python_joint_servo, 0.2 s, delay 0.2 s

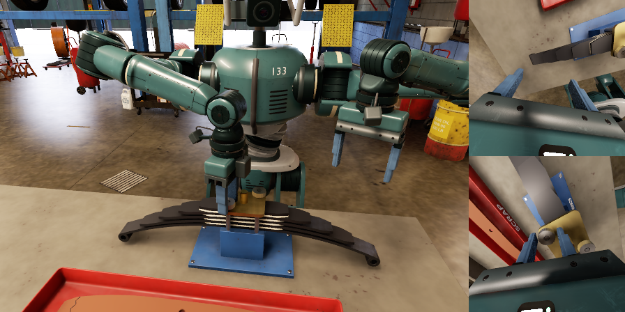R joints 112 18 -110 103 -71 74 4, 410 -29 163, 0 0 -100, -96 27 0, 40. L joints 104 59 -83 118 -74 103 -149, 378 237 253, 0 0 -100, -50 -87 0, 90. Torso joints 405. Base. Camera 934 64 540, -88 -13 -45, -15 99 0
right.servo_j([1.962, 0.316, -1.922, 1.789, -1.243, 1.289, 0.062])
right.gripper.move(0.040)
left.servo_j([1.820, 1.025, -1.447, 2.058, -1.296, 1.801, -2.593])
left.gripper.move(0.090)
torso.move(0.405)
base.move(0.000, 0.000, 0.000)

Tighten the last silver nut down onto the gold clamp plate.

right.servo_j([1.892, 0.338, -1.842, 1.791, -1.306, 1.355, -0.829])
left.servo_j([1.820, 1.024, -1.446, 2.057, -1.295, 1.802, -2.593])
